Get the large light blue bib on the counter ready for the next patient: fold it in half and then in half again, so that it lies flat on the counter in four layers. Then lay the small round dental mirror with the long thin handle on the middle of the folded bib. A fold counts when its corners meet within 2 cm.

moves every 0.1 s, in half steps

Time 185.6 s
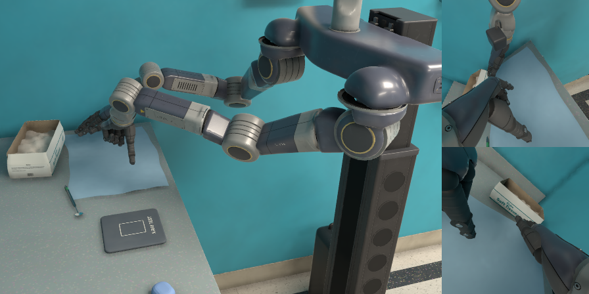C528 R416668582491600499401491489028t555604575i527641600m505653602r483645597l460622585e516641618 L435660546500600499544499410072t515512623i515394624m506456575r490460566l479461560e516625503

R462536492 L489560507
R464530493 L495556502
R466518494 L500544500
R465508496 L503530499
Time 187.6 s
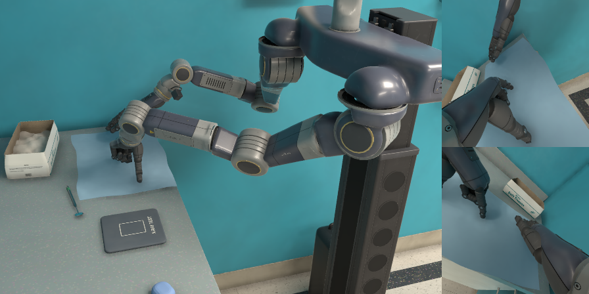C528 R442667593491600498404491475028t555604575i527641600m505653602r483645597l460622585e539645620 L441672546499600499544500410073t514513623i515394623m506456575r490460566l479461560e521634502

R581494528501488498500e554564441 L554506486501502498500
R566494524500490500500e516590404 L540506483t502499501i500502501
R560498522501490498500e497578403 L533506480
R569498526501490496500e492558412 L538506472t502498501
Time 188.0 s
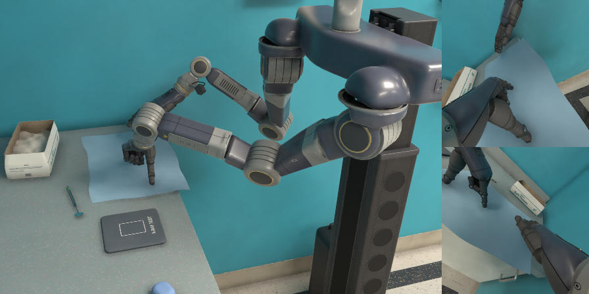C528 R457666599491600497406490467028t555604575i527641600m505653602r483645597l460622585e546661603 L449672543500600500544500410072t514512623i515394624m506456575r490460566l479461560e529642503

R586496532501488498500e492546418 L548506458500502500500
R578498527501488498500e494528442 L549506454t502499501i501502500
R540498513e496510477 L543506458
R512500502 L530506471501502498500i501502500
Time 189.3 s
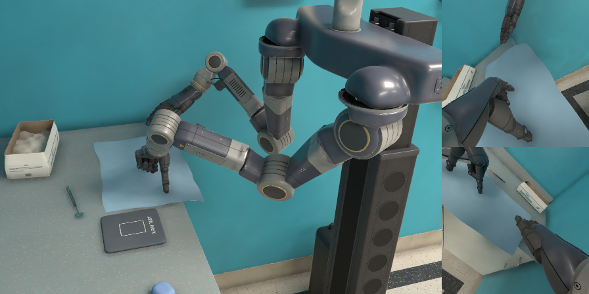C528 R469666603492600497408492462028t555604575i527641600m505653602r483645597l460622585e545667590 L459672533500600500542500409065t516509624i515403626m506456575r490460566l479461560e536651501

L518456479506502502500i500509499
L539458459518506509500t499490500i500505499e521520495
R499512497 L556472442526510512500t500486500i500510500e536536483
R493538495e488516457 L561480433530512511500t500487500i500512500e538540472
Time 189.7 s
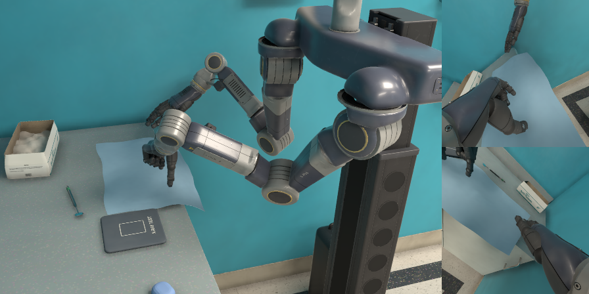C528 R469667603492600497408492462028t555604575i527641600m505653602r483645597l460622585e545668589 L466664526495599512538513408040t515491625i515416626m506456575r490460566l479461560e540655499

R491554495e484520439 L561488429533512510500t500492500i500506500m500500499r500500499e538538465
R493554495e490516445 L559492428534512511500t501477496i502522496m500500497r500500497l500499498e537536464
R496542499e494510459 L553504437534512511500t500498500i500502500m501500500r499500500l501500500e539534463
R500530500e496506471 L546520445534508511500t501491498i501511498m500500499r500500499l500500499e546534462
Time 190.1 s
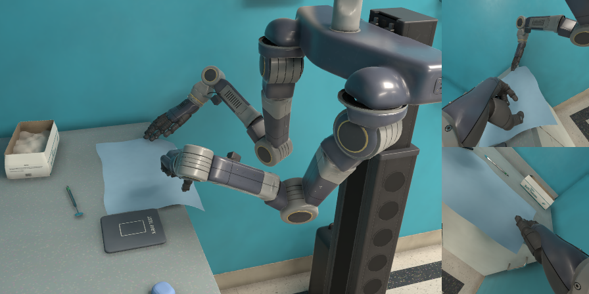C528 R467678602492600497408492462028t555604575i527641600m505653602r483645597l460622585e543671578 L478662512488592537528539412012t515472623i516434624m506456573r490460565l479461559e549663491

R501518498 L536538454534504511500t500510501i499491501m500500502r500500501l500500501e553532460
R503508499 L525556460534502511500r500500501
R503504499i500501499 L513558483530502507500
Ri500501498m500499503 L498544516518500504500
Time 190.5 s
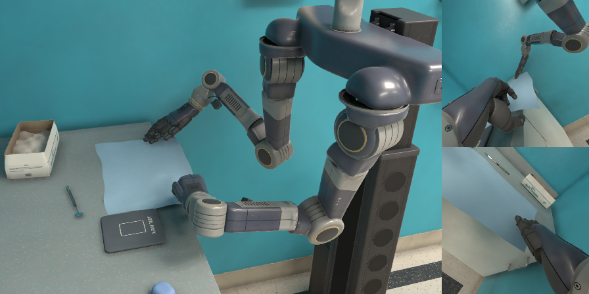C528 R467681602491600497408490462030t555604575i526643598m505655600r483645597l460622585e543672575 L483672505483579559522561424025t515481624i515426625m506457574r490460566l478461559e561669482

Ri500501498 L492524540508500503500
Ri500501497m499497504 L490508545
Ri501501497 L492500533502500501500
Ri501501497 L496500516
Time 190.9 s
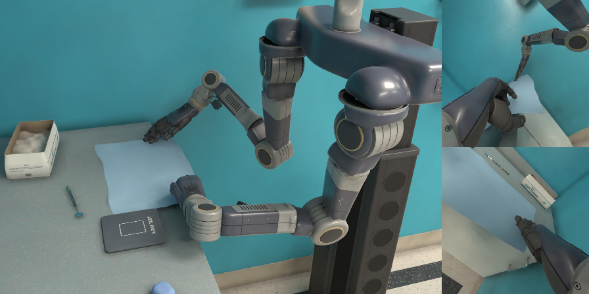C528 R466681602490599497408490462030t555604575i526642598m505655600r483645597l460622585e543672575 L481675514482576562522564427026t515482624i515425625m506456574r490460566l478461560e563669483

Ri501501496m499497503
Ri500501498 L503498499
Ri500501498m499497502
Ri500501500m499497502
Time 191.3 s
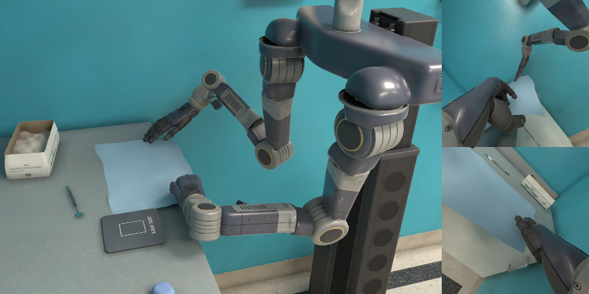C528 R466681602490599497408490461030t555604575i527643596m504654601r483645597l460622585e543672575 L481675514482576562522565427026t515482624i515425625m506456574r490460566l478461560e563669483

Rm500497501 L503500497t500495500i500504500
Ri500499501 L508502495
Ri500500499m500497501 L512502492t500495500i500504500
Ri500500499 L512502492t500497500i500504500
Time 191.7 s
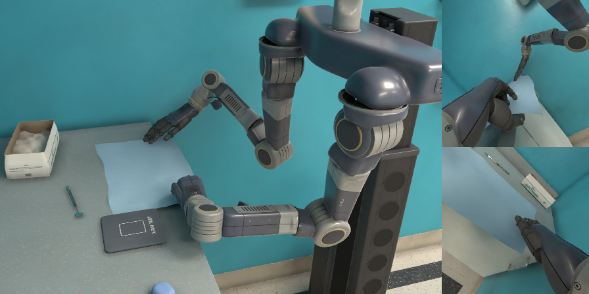C528 R466681602491600497408490462030t555604575i527643597m504654599r483645597l460622585e543672575 L482676513482576562521565427020t515477624i515429625m506456574r490460566l478461560e564670482

Ri500500499m500497503 L511502493t500497500i500504500e507500498
Ri500500501 L508502495t500497500i500504500
Rm500497504 Lt500497500i500504500
Rm500497505 L503500497t500497500i500504500
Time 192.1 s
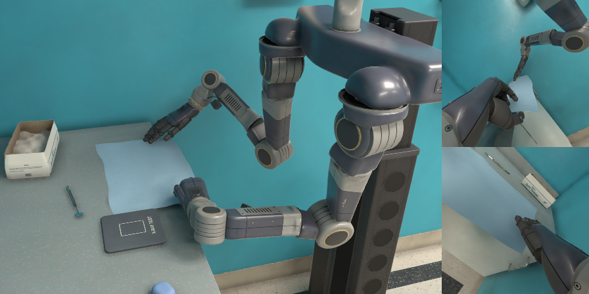C528 R466681602491600497408491462031t555604575i527644596m504655599r483645597l460622585e543672575 L483676512482576562521565427015t516474624i516433625m506456574r490460566l478461560e566670481

Ri500500499 Lt500497500i500504500
Ri500501498m500494507 Lt500497500i500504500
Lt499497500i500504500
Ri500501498m500494507 Lt499497500i500505500
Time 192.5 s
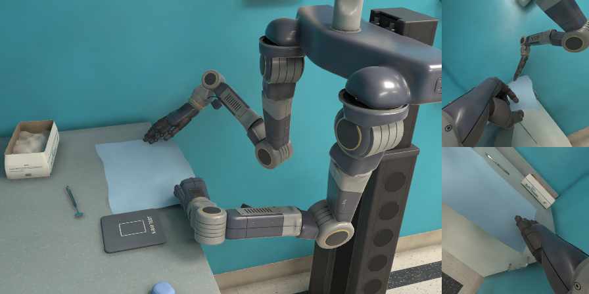C528 R466681602491600497408490462030t555604575i527643598m504654600r483645597l460622585e543672575 L484676512482576562522565427009t515471624i516438625m506456574r490460566l478461560e566670481

Lt499496500i500505500
Lt500496500i500505500
Ri500502496m500494507 Lt500496500i500505500
Ri500503495 L502498501t500496500i500505500
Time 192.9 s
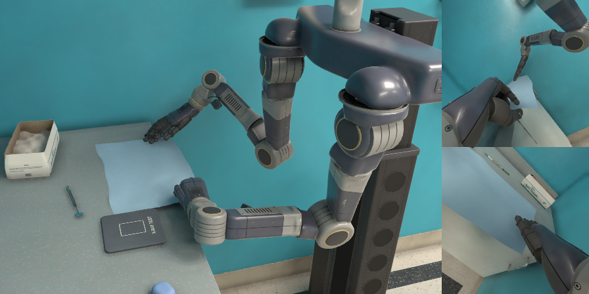C528 R466681602491600497408490462029t555604575i527642599m504654601r483645597l460622585e543672575 L484676512482576562522565427002t515466624i516443626m506456574r490460566l478461560e566670481

Ri500503495 Lt500496500i501506500
Ri500502497 Lt500496500i501506499
Ri500501498 Lt500495500i501506498
Lt500495500i501506498
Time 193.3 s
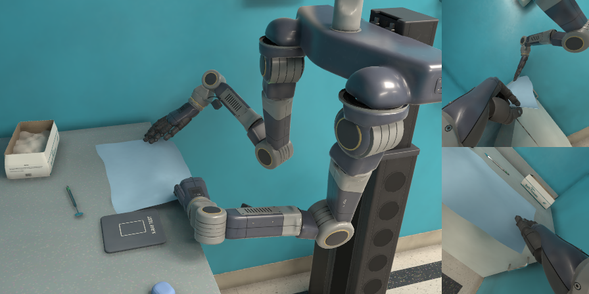C528 R466680602490599497408490462029t555604575i526642599m504654601r483645597l460622585e543672575 L484676512482576562521565427000t515464625i517447626m506456574r490460566l478461560e566670481

Lt501493500
Ri501503496m501494507 Lt501492499i500501500
R503504499 L499488504494500498500
R503508499 L496466511485500494500t501491497i501508498m500500499r500500499l501500499
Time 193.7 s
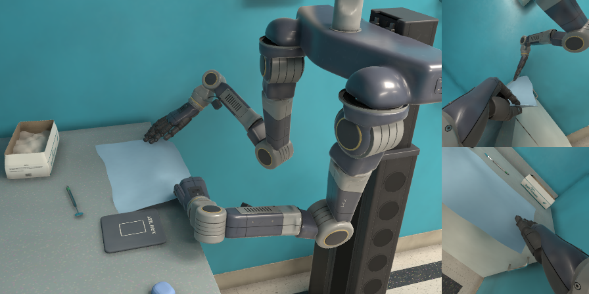C528 R466680602490599497408490462029t555604575i527642599m504654602r483645597l460622585e543672575 L483675512482577561522563426000t514461626i516446626m506456574r490460566l478461560e565670482

Ri500502497 L490446520477500494500t502487496i502513496m500500497r500500497l501500497
R502508501500500496500 L487436525469500493500t502485495i502515495
Rm500492508 L484436530467500490500m500500497r500500497
Ri500502497m500492508 L482442538467500490500m500500497r500500497l501500498
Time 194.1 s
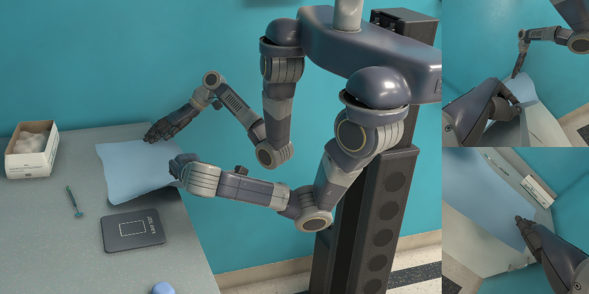C528 R466681602489599496408489462030t555604575i527642599m505654601r483645597l460622585e543672574 L481663517488590543525545414000t514461625i516447626m506456571r490460563l479461557e554665491

R503506492i500503496 L483450541466500489500m500500497l501500498e441454551
R507504481i500503495e492504480 L484456532465500491500m500500497r500500497l500500498
R511504470e494506466 L487462525467500492500m500500497r500500497l500500498
R515504459i500502498m502492509 L489468517467498490500m500500497l500500498
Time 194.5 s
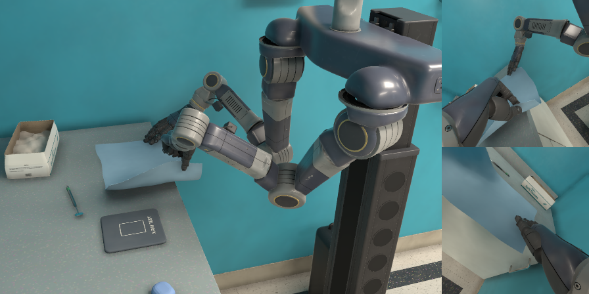C528 R467681599489599496408489462030t555604575i526643598m503654601r483645597l460622585e542673570 L477654524495598518527519406000t514461625i516447626m506456568r490460560l479460554e541655500

R517504453 L491478518467498490500m500500497r500499497l500499498
R516506451m502491509 L490488520469498493500m500500497l500499498
R516506451i500501498m503491509 L488500527471498491500
R515504452 L487512540471496491500m500499498r500499499l500499499
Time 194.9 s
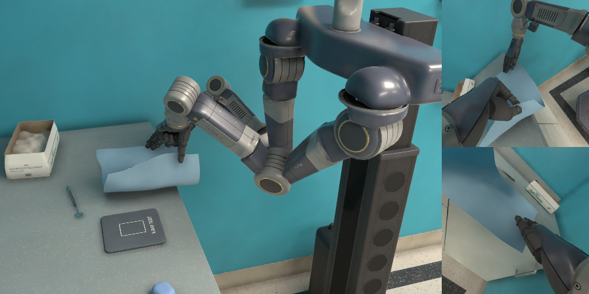C528 R470681590489599496408489462030t555604575i527644596m503654601r483645597l460622585e545673560 L474651528503600494530493405000t514461625i516448626m506456564r490459557l478459552e534647504

R514506456i500499500m503491509 L486518544475496493500
R514506462i500499501m503491509 L489518541482496496500r500498499l500499499
R519498473501498498500 L489516541488496498500
R529480491499498504500 L488514549494496500500
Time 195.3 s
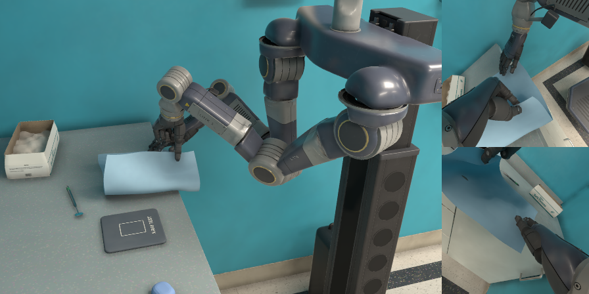C528 R473681582488599496408488462029t555604575i526644596m505652603r483645597l460622585e547672551 L471655537508597478532477408000t514461625i516448626m506455563r490458556l478458551e532642507

R545476510495498509500 L483512562498496499500r499499500
R566490522494500511500m500501499e503496474 L480514578502494501500e495468524
R582504526494500511500m499506494e507494469 L479516586505492504500e497466525
R586508526496498511500m498507493e505494474 L480518589507494505500e492464521
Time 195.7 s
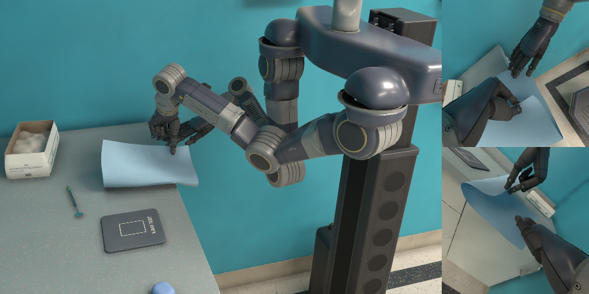C528 R486678586480598492410479463027t555604575i526644596m506648607r483645597l460622585e548671545 L466659553509597478536477410000t514461625i516448626m506455563r490457556l478458551e531636511

R582506522496500511500m499505495e502494484 L480518578508494503500
R568498512497500509500e501498492 L484516560508494503500
R560494505495500507500m500501499e507498498 L488516549
R553480490496500505500e527496497 L488520549505496504500
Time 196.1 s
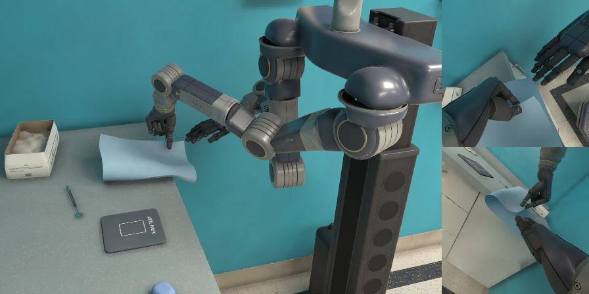C528 R501678590472595489412470464030t555604575i526644596m505653602r483645597l460622585e549670542 L462663568509598482539480410000t514461625i516448626m506455563r490457556l478458551e528628514

R545456470e550490491 L485526558507494505500
R533452463e550488491 L487530559509494505500
R516474480e527492495 L490524550507494505500
Re506498500 L494518534506496502500
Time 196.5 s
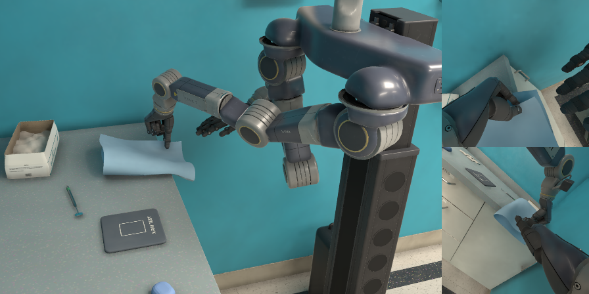C528 R507671584471595488412469464030t555604575i526644596m505653602r483645597l460622585e558668540 L459669581507599486544484411000t514461625i516448626m506455563r490457556l478458551e524619515

L496508516
R503500499 L500502504
hold
hold
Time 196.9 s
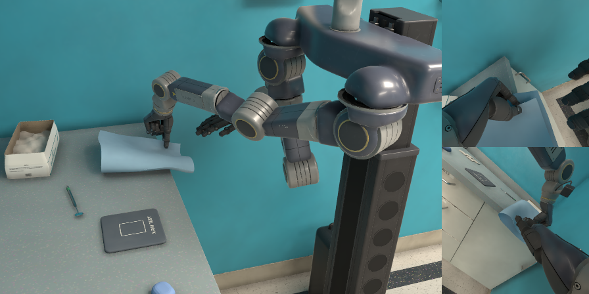C528 R507671584472595488412469464030t555604575i526644596m505653602r483645597l460622585e558668540 L458670583506599488544486411000t514461625i516448626m506455563r490457556l478458551e523616514

R503500499
R498500495
R477498470e541484481 L504498501
R451494443e569470468 L507498505504502501500
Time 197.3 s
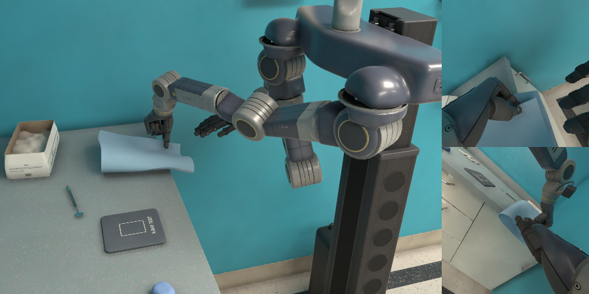C528 R505671582472595488412469464030t555604575i526644596m505653602r483645597l460622585e562667538 L459670584506599488544486411000t514461625i516448626m506455563r490457556l478458551e523616514

R434494435 L510498508505502504500
R427496439502500501500 L511500510505502504500
R420498451503500499500e511504523 L508498512506504502500
R418498463e485522541 L508498512504504501500
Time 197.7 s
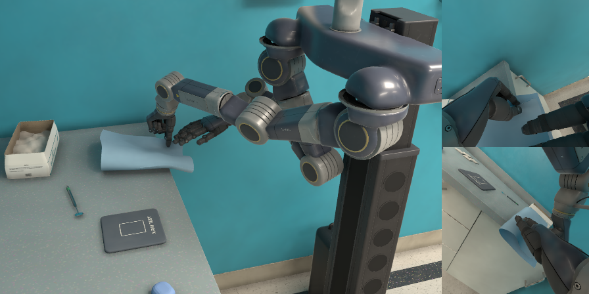C528 R489670569474596489412471463030t555604575i526644596m505653602r483645597l460622585e570664538 L460670586504600492542491410000t514461625i516448626m506455563r490457556l478458551e525619515

R423498472503500499500e476524549 L508498512504502501500
R437498475e473520543 L508498507504502501500
R464498482 L506498502
L504498500
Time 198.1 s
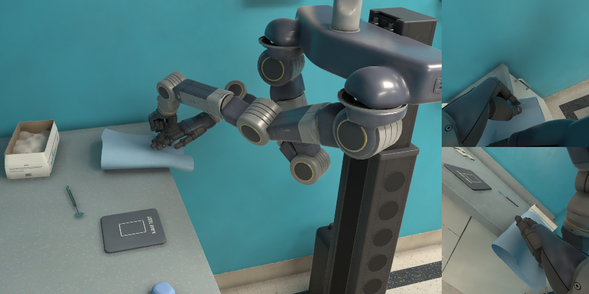C528 R476671564475596490411473463030t555604575i526644596m505653602r483645597l460622585e566668547 L461670588503600493541493409000t514461625i516448626m506455563r490457556l478458551e526620516

hold
hold
R502498501
hold
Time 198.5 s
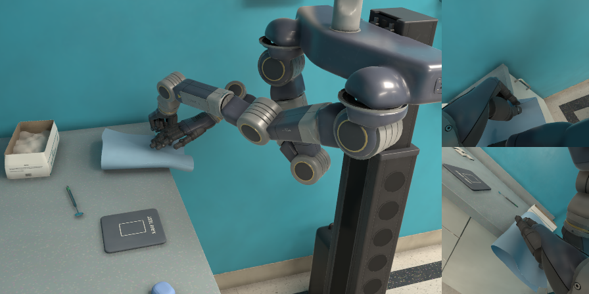C528 R475670564474596490411472463030t555604575i526644596m505653602r483645597l460622585e566668547 L461670588503600494541493409000t514461625i516448626m506455563r490457556l478458551e526620516

R502508501501500498500
R502526501502500494500
R502540501503500491500
R502542501503500492500
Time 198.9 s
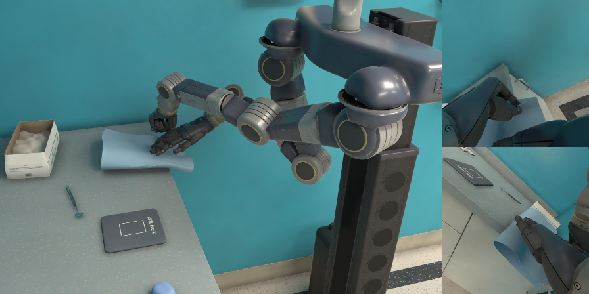C528 R476676564478597491410477463030t555604575i526644596m505653602r483645597l460622585e567668547 L461670588503600494541493409000t514461625i516448626m506455563r490457556l478458551e526620516

R502540501502500494500
R502536501
R502526501
hold
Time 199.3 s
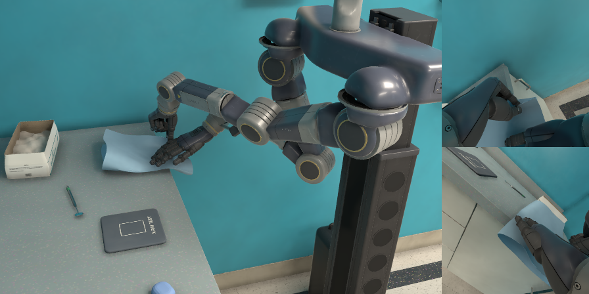C528 R475683565481598492410479462031t555604575i526644596m505655600r483645597l460622585e569666546 L461670588503600494541493409000t514461625i516448626m506455563r490457556l478458551e526620516

R503504499
hold
Rm499497504
hold
Rm499496505 Lt501492497i501507498m500500501r500500501l500500501
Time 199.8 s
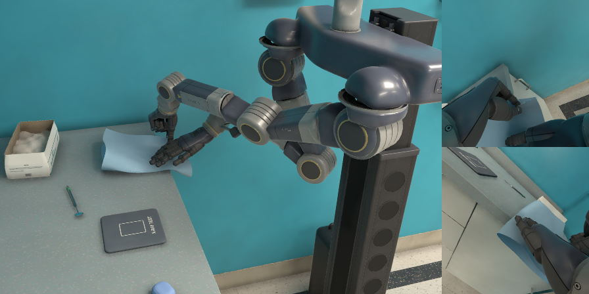C528 R475684565480598492410478463031t555604575i526644596m505655600r483645597l460622585e570666545 L461670588503600494541493409000t514461625i516448626m506455563r490457556l478458551e526620516

Lt501517502i499481503m500501505r500502503l501502503
Rm499495505 Lt501543500i499459502m500500506r500501505l501502507
Lt501550498i499453499m500502508r500501506l501502507
Rm499495506 Li500462495m500500507r500501503
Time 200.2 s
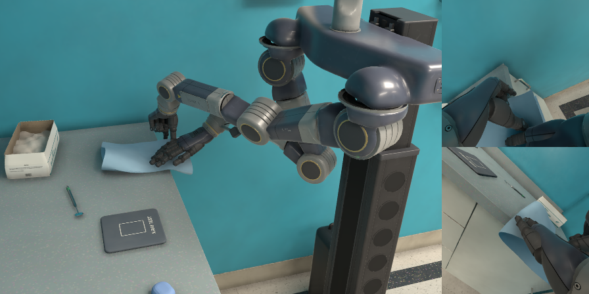C528 R475684565480598492410478462031t555604575i526644596m504655600r483645597l460622585e570666545 L461670588503600494541493409056t515503626i515408627m506457571r490458562l479461558e526620516

Lm500500505r500500502
Rm500495506l500499501 Lt500508498r500500502l500500502
Rm501494506l499499501 Lt500508497r500500502
Lt500510497
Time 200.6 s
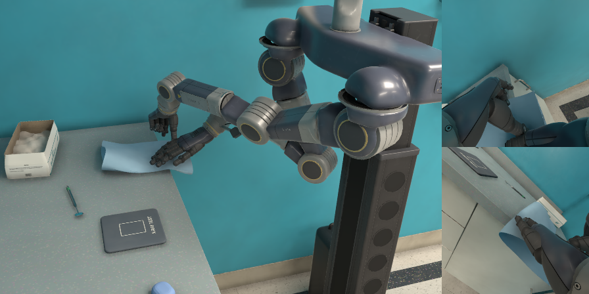C528 R475683564479597492410478462030t555604575i526644596m503654601r483645597l461622585e570666545 L461670588503600494541493409066t515506625i515394624m506456574r490459564l478461560e525620516

Rl499499501 Lt500511497r500501501
Rl498499501 Lt500512496
Rm502495506 Lt501511496r500501501
hold
Rl498500501 Lt501512496
Lt502513495
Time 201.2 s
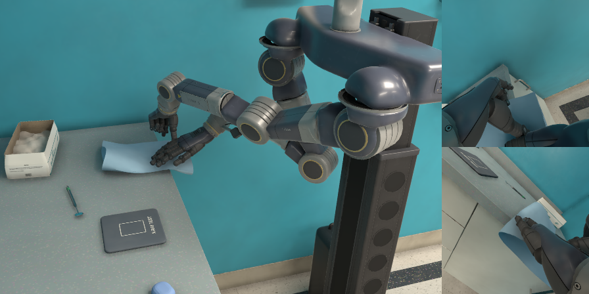C528 R476683564479597493410478462030t555604575i526644596m504653602r483645597l461622586e571666545 L461670589503600494541493409070t516510624i515394624m506456574r490460566l478461560e525619516

Rl498501499
Rm502495505l498499501 Lt501511495
Rl498501499 Lt501510496
Rl498501498 Lt500509496
Lt499508497
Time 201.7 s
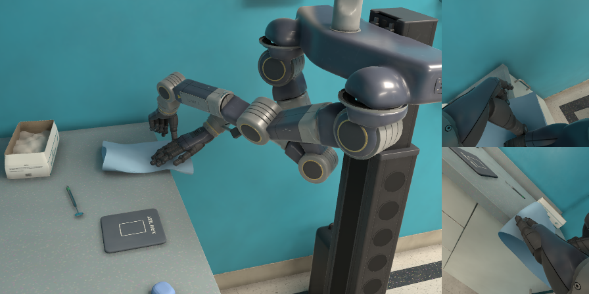C528 R475683564478597493410477462029t555604575i526644596m505653603r483645597l460622586e571666545 L461670588503600494541493409073t517513622i515394624m506456574r490460566l478461560e526620516

Rm501496504 L501490503504500501500
Rl499502497 L497476514511500506500t498508497
L494460515512500507500
Rm499496504 L493446506511500506500
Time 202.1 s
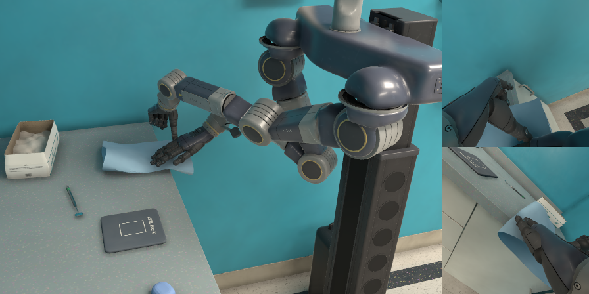C528 R475683565479597493410478462030t555604575i526644596m506653602r483645597l460622586e570666545 L460665592499600501541501409075t517515622i515394624m506456574r490460566l478461560e527621516

Rm499497504l499502496 L488430491509500503500t497505498
Rl499502496 L485420477508504503500t497504498
Rm498496505l500500499 L479436452508510503500t499498501
Rm498495506l501500500 L475468423506516502500t501494502
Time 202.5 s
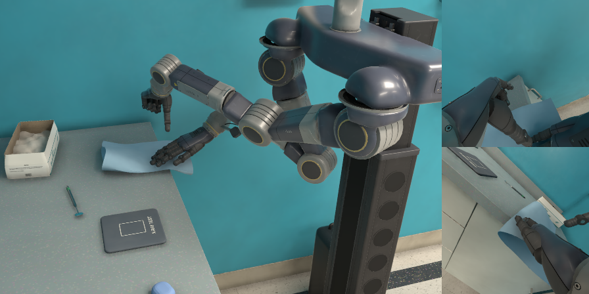C528 R475684565479597492410478462030t555604575i526644596m505655601r483645597l460621587e570666545 L455650584497600508536508407078t514518621i515394624m506456574r490460566l478461560e526621516

Rl501500500 L474494403506520502500t501494502
Rm498494506l501500500 L474504399506524500500t501495502
Rm499494507l500502497 L474510399504524500500
L473510400504522501500
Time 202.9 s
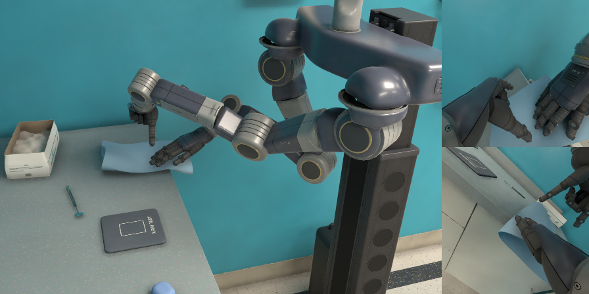C528 R475684565479597491410478462030t555604575i526644596m504654601r483645597l461620589e570666545 L449652562497599512520513403072t515512623i515394624m506456574r490460566l478461560e522627509

Rm499494507l499503496 L473510400504522501500e465500462
L474508399504524500500
Rm499494506 L474506399504524500500
L474510399504522500500
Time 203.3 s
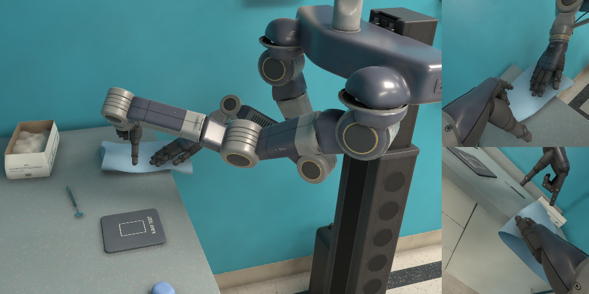C528 R475684565479597491410477462030t555604575i526644596m504654601r483645597l461620589e570666545 L443654540499599516502516401072t515512623i515394624m506456574r490460566l478461560e514627499

Rm499493506 L480506427504516500500
L492500469
L501498496
Rm500494507
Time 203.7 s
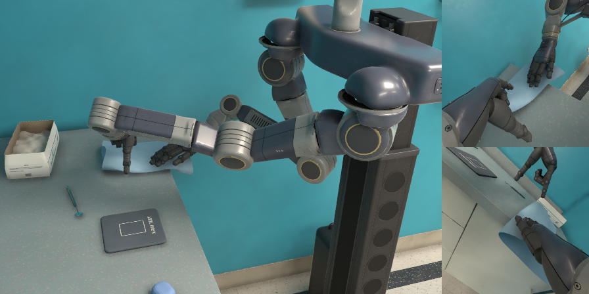C528 R475684565479597491410477462030t555604575i526644596m504653601r483645597l461620589e570666545 L441654533501598518497518402072t515512623i515394624m506456574r490460566l478461560e510625493

Rm500494507
hold
hold
Lt520487503i501493497m499500508r500500502
Lt550458495i505480489m498487535r500499521l501501507
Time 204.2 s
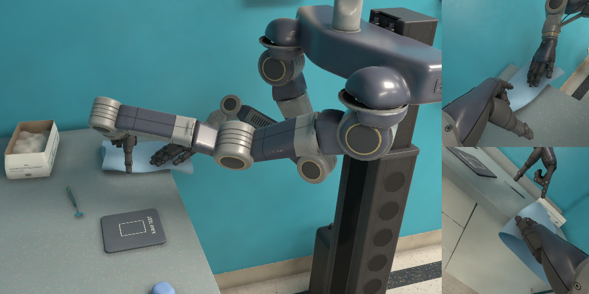C528 R475683565479597491410477463030t555604575i526644596m504653602r483645597l461620589e570666545 L441654534501598518498518402067t527506625i516391623m506457579r490460567l478461560e510625493

Lt559429477i508472483m497441550r496469550l496490532
Lt534412458i510469476m499398522r493416543l485453543
Rm500494507 Lt495424457m500410495r493399508l479422519
Li504489489r497432486l484429493
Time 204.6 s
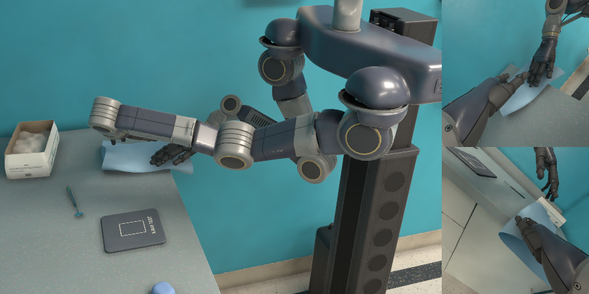C528 R475683565479597491410477463030t555604575i526644596m504654602r483645597l461620589e570666545 L441654534501598518498518402035t571409582i526361602m504357612r483371611l461401602e510625493

Lt482480489i501495494m500486489
Lt490493496m500493493r500491491l501488491
L501506496t494497499i500497496m500495495l501496496
Rm501493507 L502528490502502501500
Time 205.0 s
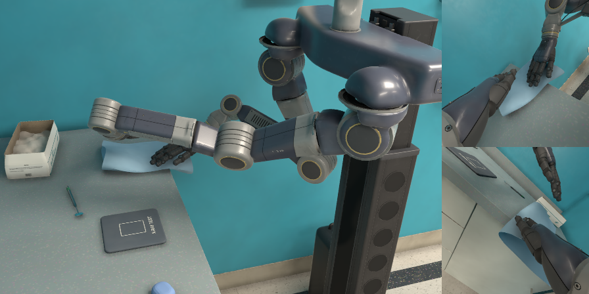C528 R475683565479597491410477463030t555604575i526644596m504654602r483645597l461620589e570666545 L441655533501598518498518402029t557397576i526360601m504348603r483357599l460378586e510625493

L501552481504504500500
L500566477506504500500t500499499l500501501
R503504499 L498572476508504501500l500498497
L499566480506504500500
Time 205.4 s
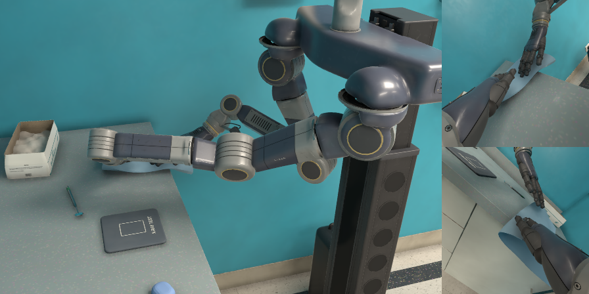C528 R475683565479597491410477463030t555604575i526644596m504653602r483645597l461620589e570666545 L440671529501597523494523403028t556396575i526360601m504347602r483355597l461380589e510630488

R504502500 L501556485504504500500
R504496500 L503544492t501500500
R503488499m500494506 L503534497
R502482501 L502518501
